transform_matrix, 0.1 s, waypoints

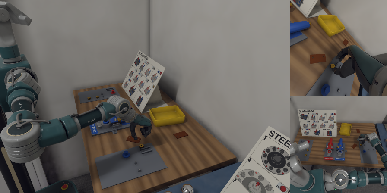R 440 -460 950, -1 0 -100, 100 0 -1, 29, tips 15 24 124, 24 69 125, 7 69 125, -10 40 66, -21 39 60. Base. Camera 51 -1087 1530, 49 74 -46, 83 -56 -1
matrix: -0.005 1.000 -0.010 0.440 1.000 0.005 -0.002 -0.460 -0.002 -0.010 -1.000 0.950; gripper: 0.029; thumb: 0.015 0.024 0.124; index: 0.024 0.069 0.125; middle: 0.007 0.069 0.125; ring: -0.010 0.040 0.066; little: -0.021 0.039 0.060
base: 0.000 0.000 0.000

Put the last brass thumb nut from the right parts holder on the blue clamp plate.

matrix: -0.078 0.997 -0.004 0.440 0.997 0.078 -0.011 -0.467 -0.011 -0.005 -1.000 0.935; index: 0.023 0.069 0.125; middle: 0.008 0.069 0.125
